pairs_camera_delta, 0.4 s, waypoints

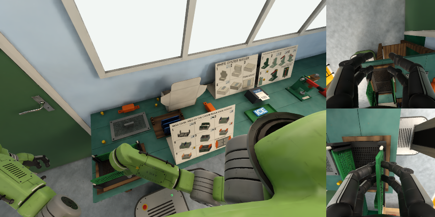R -156 312 683, -5 55 84, 34 80 -50, 0, tips 19 -7 146, 18 7 144, -18 6 144, -18 -7 145. L -554 287 591, 0 60 80, -16 -79 59, 34, tips 19 25 147, 18 -25 147, -18 -25 147, -18 25 147. Base. Head -20 53. Camera 1679, 0 -60 -80

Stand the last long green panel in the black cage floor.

R: position x=-1 y=+0 z=-3 rotation rx=+1.1 ry=+0.1 rz=+0.0 thumb thumb_x=-1 thumb_y=+24 thumb_z=-14 index index_x=+0 index_y=-31 index_z=-19 middle middle_x=+0 middle_y=-29 middle_z=-17 ring ring_x=+0 ring_y=+31 ring_z=-20 | L: position x=+0 y=+0 z=+0 grip=+1 thumb thumb_x=+0 thumb_y=+1 thumb_z=+0 index index_x=+0 index_y=+0 index_z=+0 middle middle_x=+0 middle_y=-1 middle_z=-1 ring ring_x=+0 ring_y=+1 ring_z=+0 | base forward=+0 left=+0 turn_left=+0.0
